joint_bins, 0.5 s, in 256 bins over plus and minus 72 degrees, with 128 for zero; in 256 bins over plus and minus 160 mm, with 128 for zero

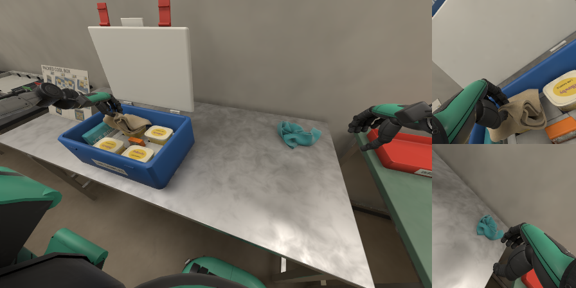R joints 57 67 -42 118 60 -66 30, 530 -237 1051, 17 4 -98, 95 26 18, 47, tips 15 16 124, 21 78 125, 4 77 125, -12 78 122, -28 80 109. L joints 82 99 -86 82 116 -31 -28, 476 631 994, 27 1 -96, -96 -6 -27, 7, tips 8 -38 123, 21 -58 125, 4 -62 127, -13 -56 123, -28 -56 109. Torso joints 276. Base. Head 20 40. Camera 119 29 1333, 66 26 -71, 34 -94 -3

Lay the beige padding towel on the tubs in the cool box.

128 128 128 128 128 128 128 124 128 128 128 128 128 128 128 128 128 128 128 128 128 128 128 128 138 119 136 140 135 115 0 128 127 128 128 128 128 128 129 128 128 128 128 128 129 128 128 128 128 128 128 128
